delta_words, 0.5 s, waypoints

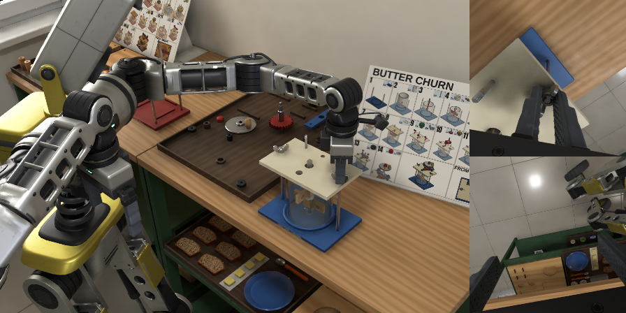R -260 638 747, 0 100 0, -71 0 70, 110. L 182 789 1011, 0 100 0, -15 0 -99, 15. Base. Camera 970, -4 58 81, 100 7 0

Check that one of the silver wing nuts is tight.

R right 0 L up 9 cw 1 open 17 B500500500
